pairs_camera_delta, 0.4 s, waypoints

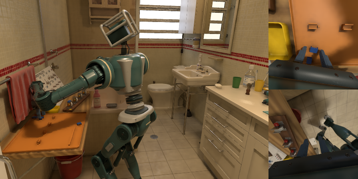R -306 -54 1657, -1 100 6, 100 1 3, 34. L -634 174 1271, -1 95 30, -6 30 -95, 45. Base. Camera 590, 2 -95 -30

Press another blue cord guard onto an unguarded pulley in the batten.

R: position x=+0 y=+0 z=+0 | L: position x=-3 y=+13 z=+2 rotation rx=+0.0 ry=-0.4 rz=-0.1 | base forward=+0 left=+0 turn_left=+0.0
